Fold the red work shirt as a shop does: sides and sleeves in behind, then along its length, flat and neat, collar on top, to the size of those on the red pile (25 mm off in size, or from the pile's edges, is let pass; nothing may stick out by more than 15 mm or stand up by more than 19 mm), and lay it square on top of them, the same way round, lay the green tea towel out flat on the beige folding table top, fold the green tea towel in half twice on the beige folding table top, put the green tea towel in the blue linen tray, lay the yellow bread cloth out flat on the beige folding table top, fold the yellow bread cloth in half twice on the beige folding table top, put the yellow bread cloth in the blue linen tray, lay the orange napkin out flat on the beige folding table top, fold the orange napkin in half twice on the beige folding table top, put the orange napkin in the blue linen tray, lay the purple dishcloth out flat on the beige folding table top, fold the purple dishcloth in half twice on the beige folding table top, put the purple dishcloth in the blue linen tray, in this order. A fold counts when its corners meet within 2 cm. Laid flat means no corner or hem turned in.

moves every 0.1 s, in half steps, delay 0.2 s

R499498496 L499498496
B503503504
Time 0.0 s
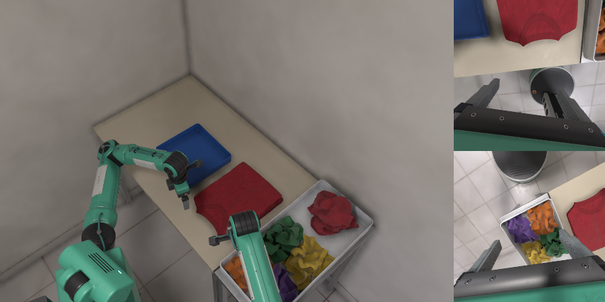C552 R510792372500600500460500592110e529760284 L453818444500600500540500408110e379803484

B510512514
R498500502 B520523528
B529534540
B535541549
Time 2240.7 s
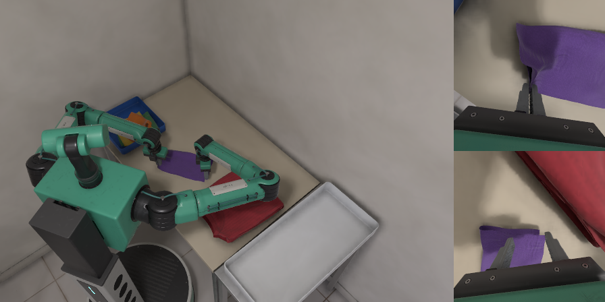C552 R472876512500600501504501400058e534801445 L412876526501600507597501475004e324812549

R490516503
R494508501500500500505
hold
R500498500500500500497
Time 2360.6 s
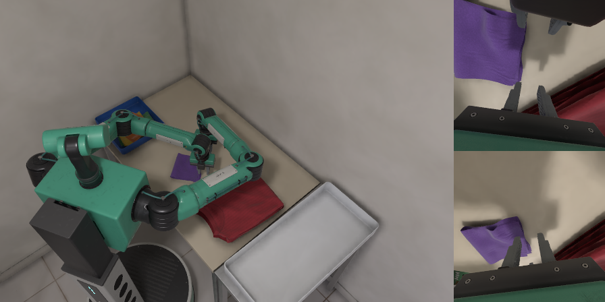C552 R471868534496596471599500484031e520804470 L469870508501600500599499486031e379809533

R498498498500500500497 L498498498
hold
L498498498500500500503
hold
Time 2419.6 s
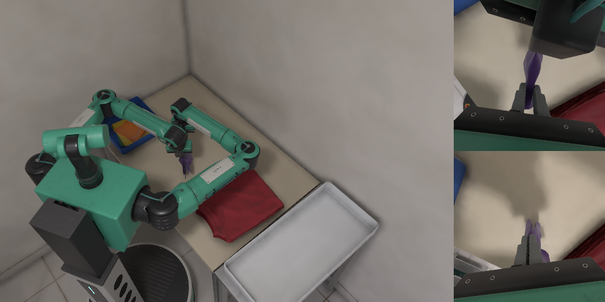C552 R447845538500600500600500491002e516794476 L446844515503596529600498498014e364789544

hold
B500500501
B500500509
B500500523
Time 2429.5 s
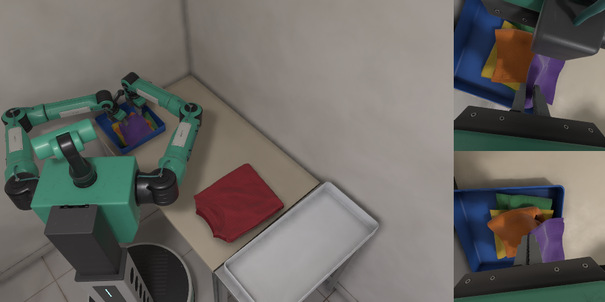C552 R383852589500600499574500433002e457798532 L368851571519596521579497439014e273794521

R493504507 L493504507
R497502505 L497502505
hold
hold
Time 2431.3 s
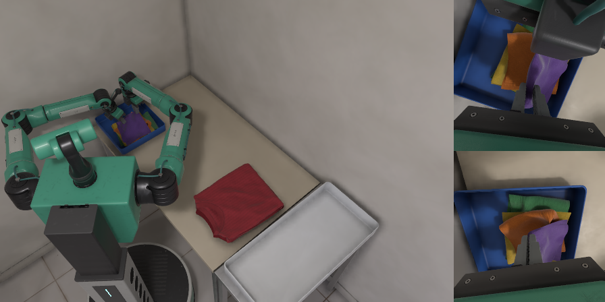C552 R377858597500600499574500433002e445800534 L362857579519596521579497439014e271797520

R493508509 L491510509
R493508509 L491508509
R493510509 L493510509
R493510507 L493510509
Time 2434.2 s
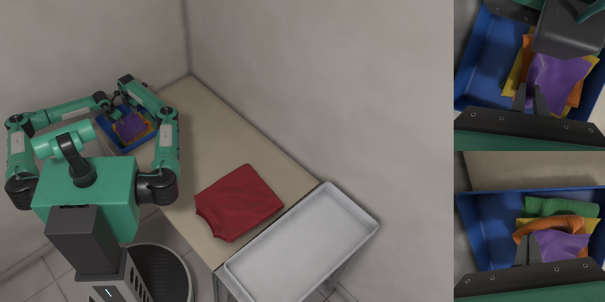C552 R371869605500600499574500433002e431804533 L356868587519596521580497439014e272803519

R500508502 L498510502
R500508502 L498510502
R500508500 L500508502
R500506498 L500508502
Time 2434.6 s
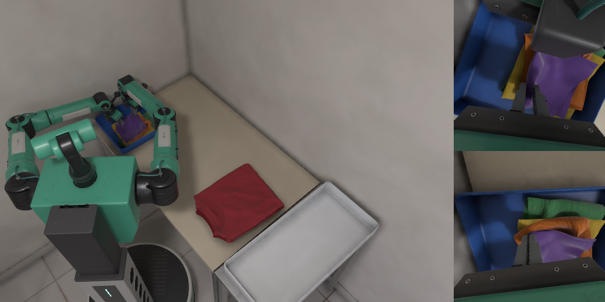C552 R371871606500600499574500433002e428805533 L356871588519596521579497439014e273804519

R500502498
R500500498 L500502500
hold
hold
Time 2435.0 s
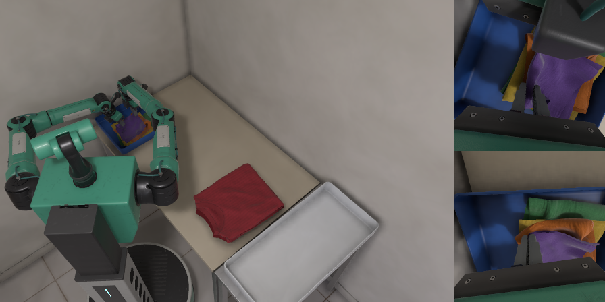C552 R371873607500600500574500433002e426806532 L356873589519596521579497439014e273805519

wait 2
R502498498
R500498498500500500514 L500498498500500500508
R498498500500500500507 L498500500
R498498500500500500511 L496500501500500500514
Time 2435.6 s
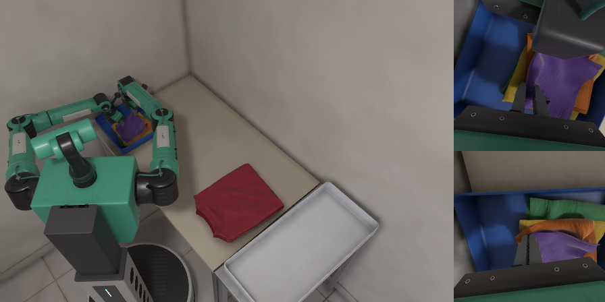C552 R370873607500600499574500433006e425806532 L356873589519596521579497439015e273805519

R496496501 L496498501500500500509
R494496501502500500506 L494498503500500500503
R496496503 L494498503
R496498503500500500507 L494498503502500500507
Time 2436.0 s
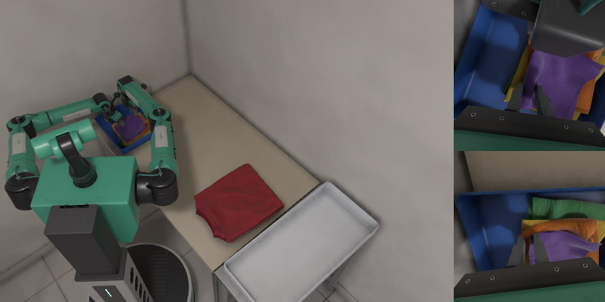C552 R369873608500600499574500433023e423806532 L355873590520596521579497439024e273805519

R496498501 L494498503
R496498499500500500504 L494498503500500500505
R498496500 L496498503
hold
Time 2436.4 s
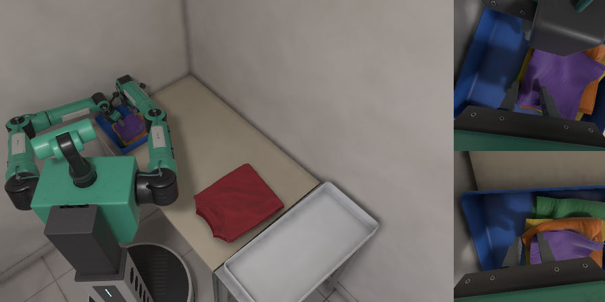C552 R368873609500600499574500433034e417805531 L353873591520596521579497439044e272805519

L500498500
R501498496
hold
R501498494500500500505 L500496498500500500505
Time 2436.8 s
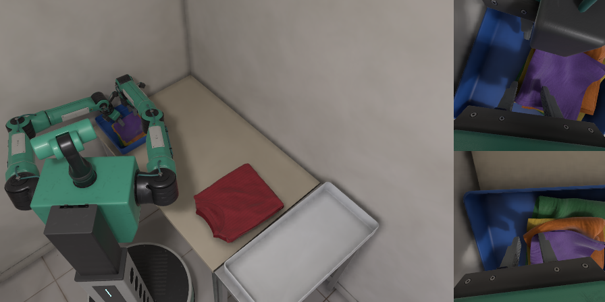C552 R367873610500600499574500433034e415805530 L352873592520596521579497439044e272805519

hold
R503496494502500500497 L502498498500500500497
hold
hold
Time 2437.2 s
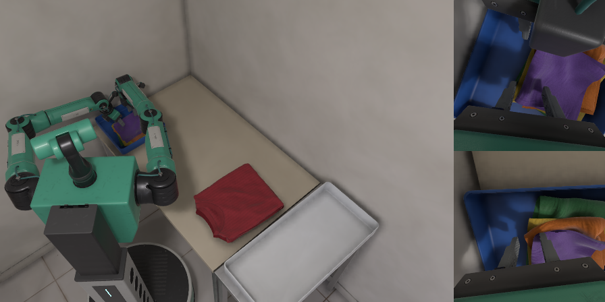C552 R367873610500600499574499433039e414805530 L352873592520596521579497439049e272805519

hold
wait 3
R505498491 L504496497
hold
hold
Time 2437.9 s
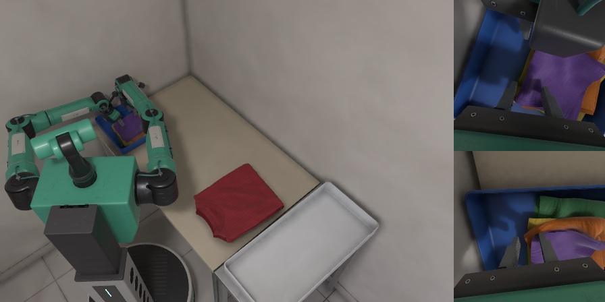C552 R367873610500600500574500433036e416805530 L352873592520596521579497439046e272805519

hold
hold
R503490494 L500492498
R505482493 L500484498
R511470492 L501472496
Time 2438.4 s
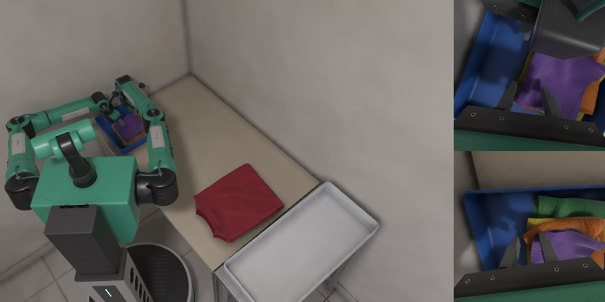C552 R367873610500600500574500433036e417805531 L353873591520596521579497439046e272805519

R515462492 L503464492498500500503
R527456490500502500500 L502464488498492500500
R537456487500504500500 L502468484496484501496
R547456488500506500500 L505478479496480501500
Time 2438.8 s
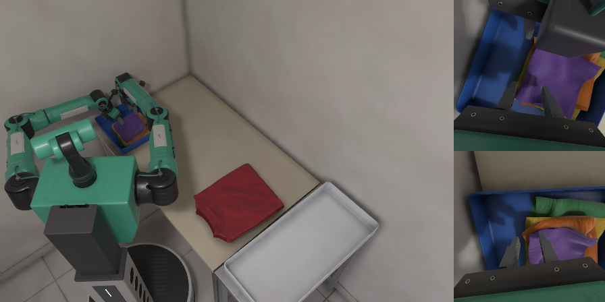C552 R369868609500600500574500433036e422803532 L353868591520596521579497439046e271803519

R551460489 L507482477496480499494
R553464487498504502500 L505488475496478499500
R550468485498504502500 L503490477494478501500
R548472485 L507494477494474501500
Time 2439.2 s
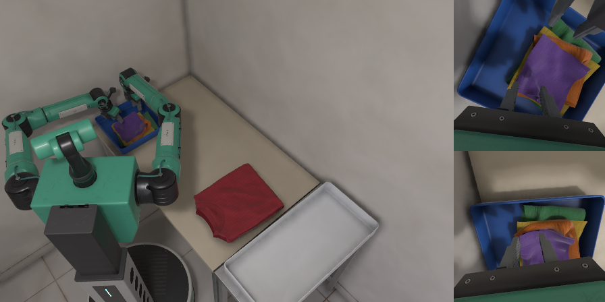C552 R377859607501600501572500431036e436799534 L353863587517596520586495450039e270800519

R548478485 L507494477494468501500
R546482484 L505496477492466501500
R544484482 L505498477492466501497
R544486482 L505498477492466499500
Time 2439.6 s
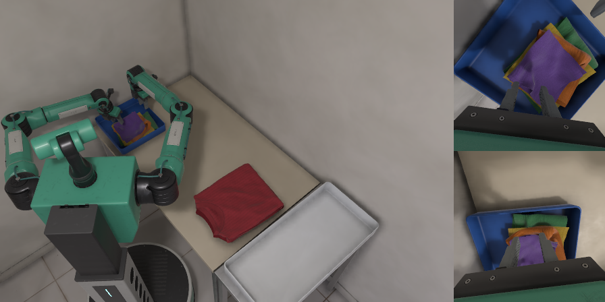C552 R387854605500600500571500430036e449797534 L354862583513597520595493468039e270799519

R542488484 L505498479492466499500
R542488484 L505498479492466499500
R540488482 L505500477492466501500
R540486482 L505500479492466501500
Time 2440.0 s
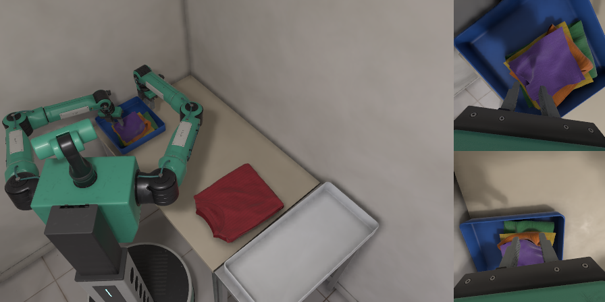C552 R396851602500600500571500430036e460796532 L355862579509598517599492493036e271799520

R540486482 L505500481492466501503
R538488481 L505500481494466501500
R534492479 L505502481494466499495
R533492477 L504504483492466499500
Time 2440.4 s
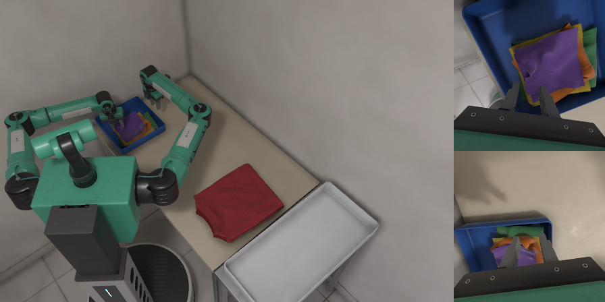C552 R406849598500600500571500430036e471795529 L356862574504599512597493522039e274800521

R533492477 L502506486492466501500
R531494478 L504506487492468501500
R529494478 L504506485494466499500
R529492478 L504506485494466499500
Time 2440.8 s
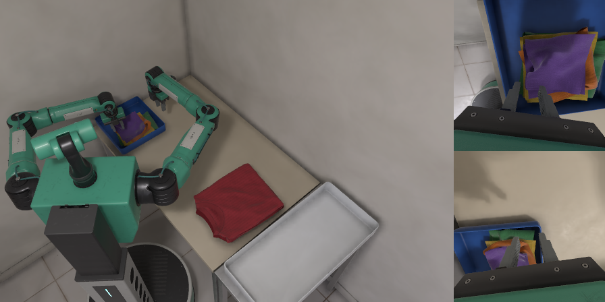C552 R412847594500600500571500430036e477795527 L357863572502600508590495543034e275801521

R529492478 L502506486492466501500
R528492480 L502506488492470501500
R524494483 L503506490494474501500
R514496486 L501504492496482499500
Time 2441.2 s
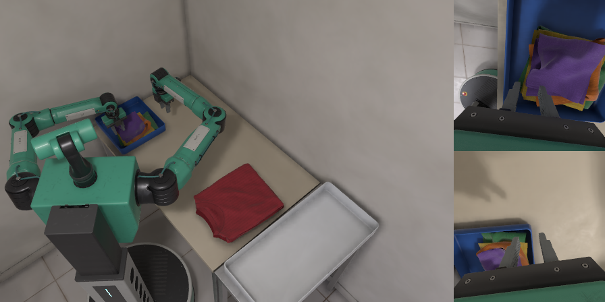C552 R418846590500600500571500430036e484795524 L358865569501600503577498564034e277802521

R509496491 L499500494498490498500
L499498496500496500500
L499498496
hold
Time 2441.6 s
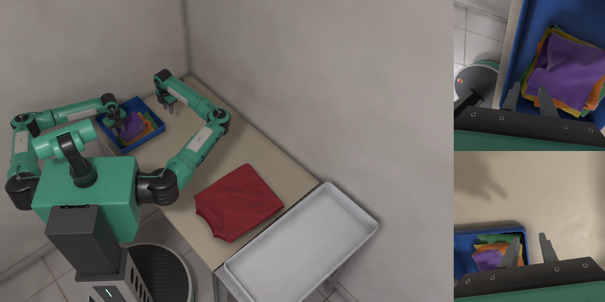C552 R422846588500600500571500430036e488795521 L358866568501600500567500574034e277803521

hold
R499498496
hold
L496500499
R500498498
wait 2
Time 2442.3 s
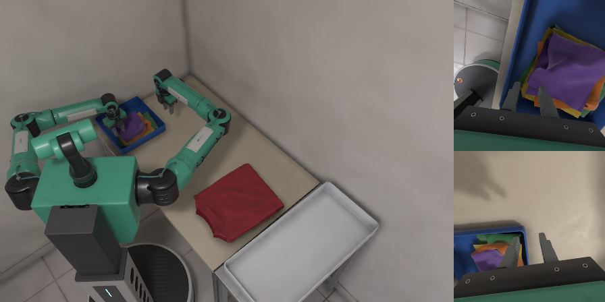C552 R422846587500600500571500430036e488795521 L358866568500600500567500574034e277803521

L500498498502500498500
L502500498503500495500
L502506498507502493500
L504510497511506490500
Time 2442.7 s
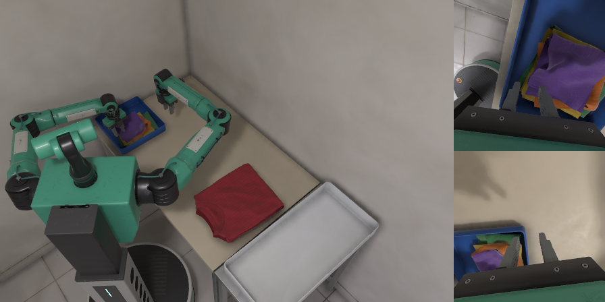C552 R422846587500600500571500430036e488795521 L358866568501600501567499574034e277804521

L504512497513508488500
L506514497514508486500
L504516497514508486500e476514485
L506516497514508486500
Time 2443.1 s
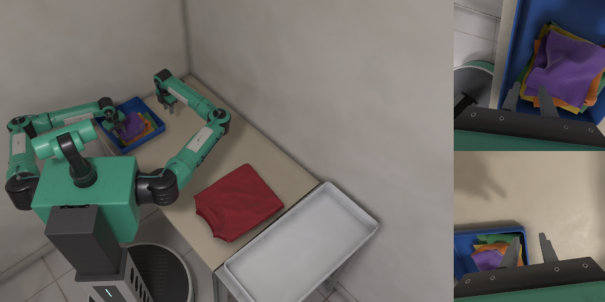C552 R422846587500600500571500430036e488795521 L359869567510599509570486570034e272807518

L506516499514506486500
L504516499512504486500
L502514500509502491500
L502516498505502493500
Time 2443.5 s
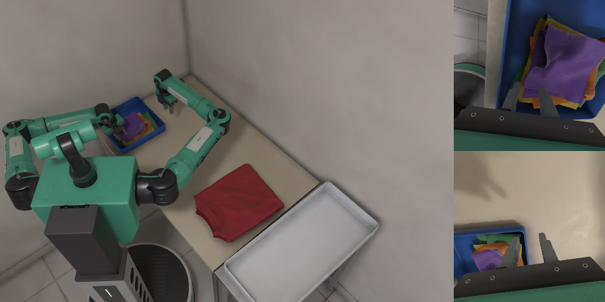C552 R422846587500600500571500430036e488795521 L360873568520596518571473565034e267810515

L504514497503500495500
L502512498504500497500
L500508498
L498504498502500498500
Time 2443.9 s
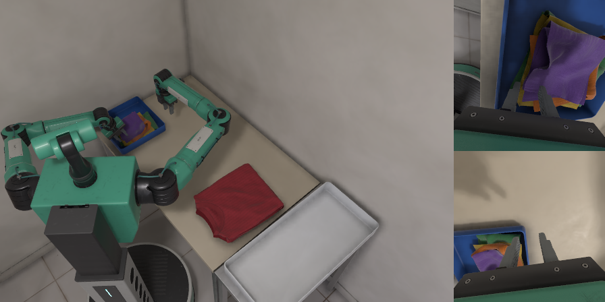C552 R422846587500600500571500430036e488795521 L361876568524595521570468564034e265812514

hold
L500498498
hold
hold
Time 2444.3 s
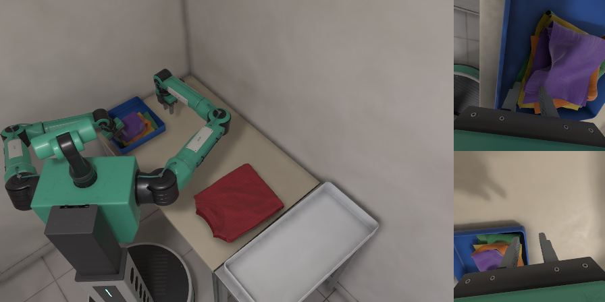C552 R422846587500600500571500430036e488795521 L361877568525594522570467563034e265813513

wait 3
L502500500
L502500500502500500500
L502502500502500498500
L502500500502500498500
L502500502
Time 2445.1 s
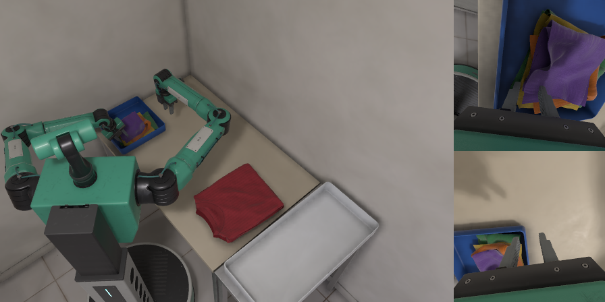C552 R422846587500600500571500430036e488795521 L361877568525594522570467563034e265813513

L504498501
L504498501
hold
L502498500
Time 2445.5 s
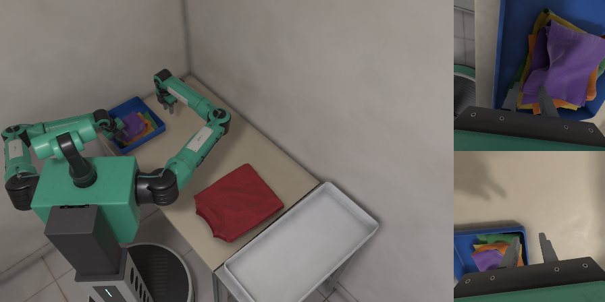C552 R422846587500600500571500430036e488795521 L362878569526594523570466563034e266814514

L502498500
L502498502
hold
hold
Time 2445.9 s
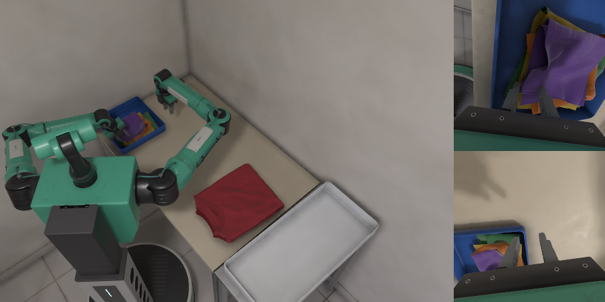C552 R422846587500600500571500430036e488795521 L362878569526594523570466563034e266814514

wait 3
L500496498498500502500
L500494498497500505500
L500494500497500505500
L502494498497500505500
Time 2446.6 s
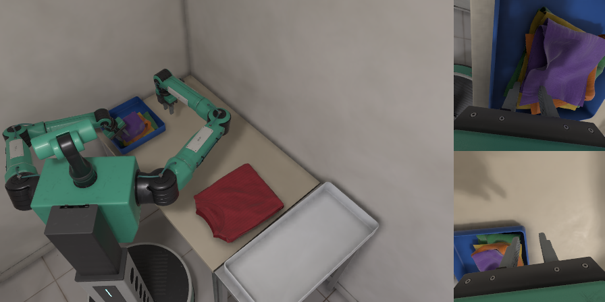C552 R422846587500600500571500430036e488795521 L362877569525594522570467563034e267813515

L502494498495500505500
L500494500495500505500
L500494500495500507500
L502494500495500507503
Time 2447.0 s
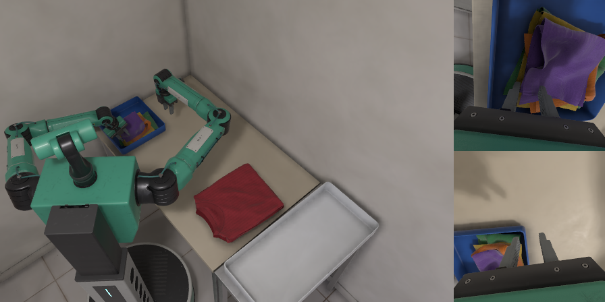C552 R422846587500600500571500430036e488795521 L363877569522596519571471564034e269812516

L502494500495500507500
L500496500497500505496
L502498498496500503500
L502498498498500502500
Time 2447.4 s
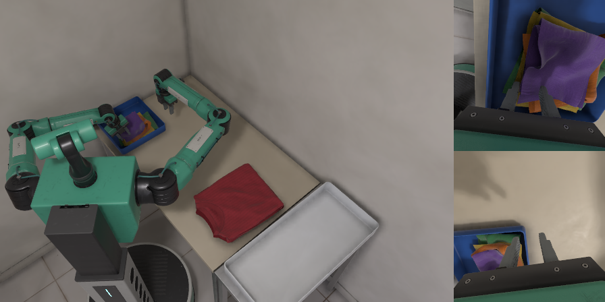C552 R422846587500600500571500430036e488795521 L363876570517597515572477565038e272811518

L500498498500500502506
hold
hold
hold
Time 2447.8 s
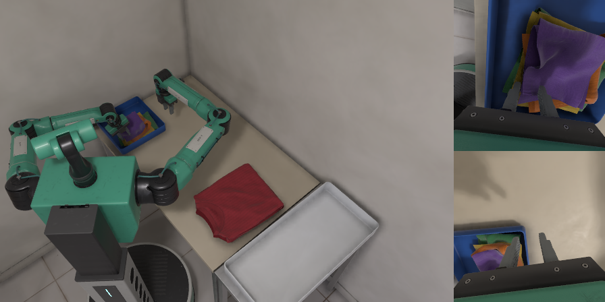C552 R422846587500600500571500430036e488795521 L363876570516598514572479566034e273810518

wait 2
L500498498500500498500
L500498498502500498500
L498500498503500495500
L497500496505500495500
L497502496505500493500
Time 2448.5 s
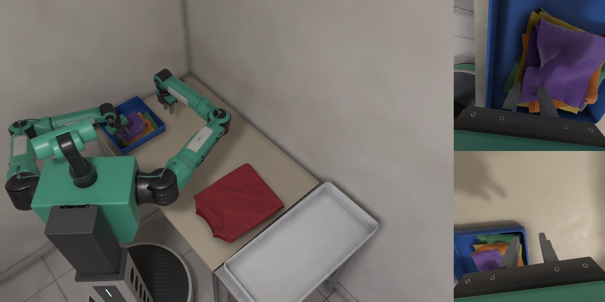C552 R422846587500600500571500430036e488795521 L363876570516598514572478566034e273810518

L497502496507500493500
L497502496507500493500
L497502494505500495500
L497502494503500495500
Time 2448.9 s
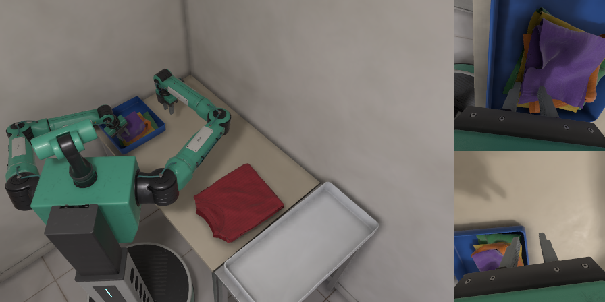C552 R422846587500600500571500430036e488795521 L363876570521596519571472564034e269812516

L497502496
L495502497502500498500
L495502495502500498500
hold
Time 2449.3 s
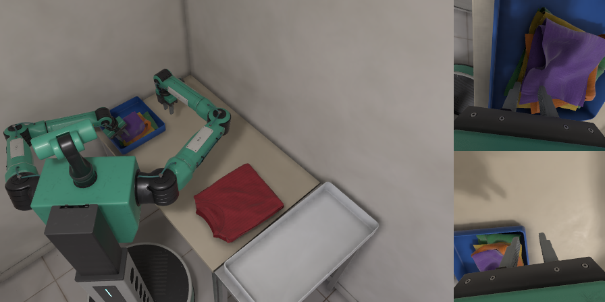C552 R422846587500600500571500430036e488795521 L362877569524595521570468564034e267813515

L497500494
L495498495
L495498495
L495498497
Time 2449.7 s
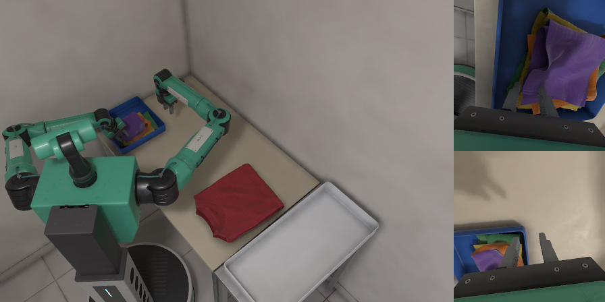C552 R422846587500600500571500430036e488795521 L362878568525595522570467563034e266813514

L497500496
L497500496
hold
hold
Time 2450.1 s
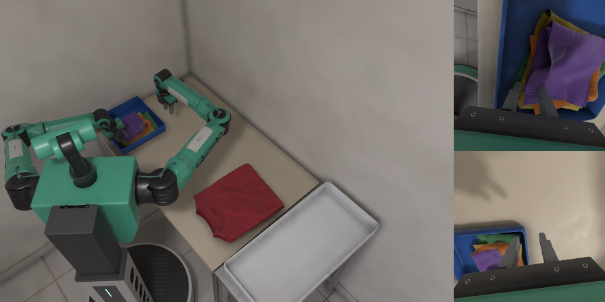C552 R422846587500600500571500430036e488795521 L361878568525595521570467563034e265813513

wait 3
L500496498
hold
L502494500
L502494500
L502496502
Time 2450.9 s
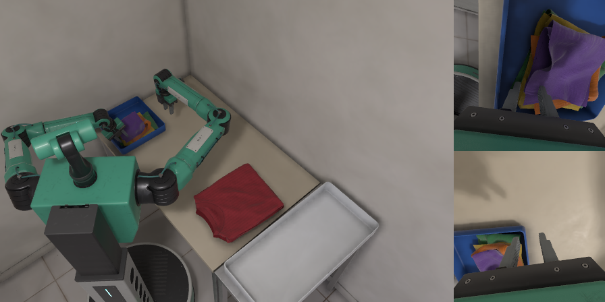C552 R422846587500600500571500430036e488795521 L361878568524595521570467564034e265813513

L502498502
L504498501
hold
L502496500
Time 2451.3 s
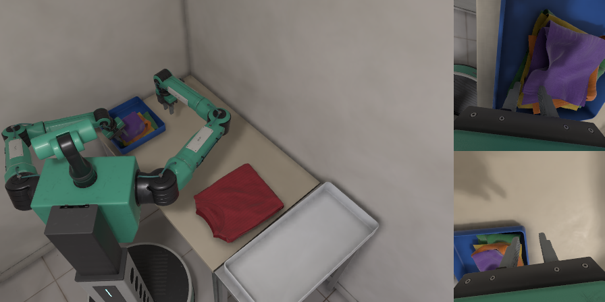C552 R422846587500600500571500430036e488795521 L361877569524595521570467563034e266813514

L502496502
L504498501
hold
hold
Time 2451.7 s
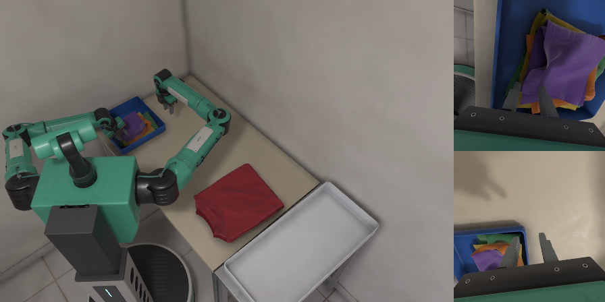C552 R422846587500600500571500430036e488795521 L362877569524595522570467564034e267813514

L500498498
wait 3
L502496498
L502496500498500502500
L502494500
L500494500497500505500
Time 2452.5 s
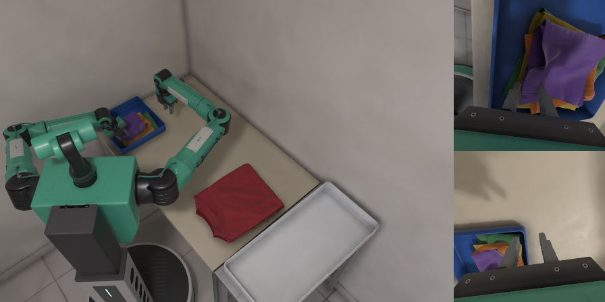C552 R422846587500600500571500430036e488795521 L363877569524595521570468564034e268813515

L500494500497500505500
L502496500497500505500
L502496500495500505500
L502494500495500507500
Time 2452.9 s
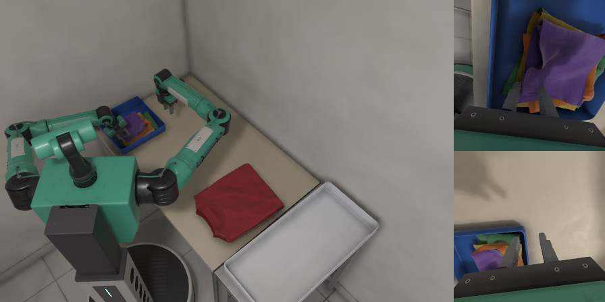C552 R422846587500600500571500430036e488795521 L363876570522596519571471564034e269812516

L502494500495500507500
L502496500495500507500
L502496500495500505500
L502496498497500505500
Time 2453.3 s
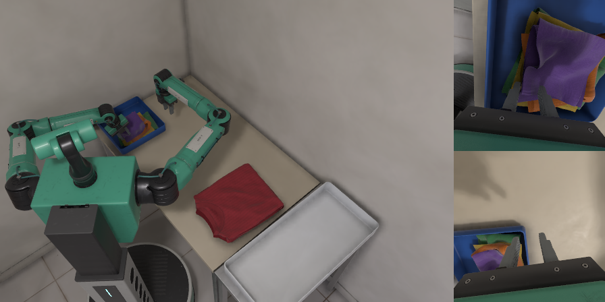C552 R422846587500600500571500430036e488795521 L363875570517597515572477565034e273810518

hold
hold
hold
L498496498498500502500
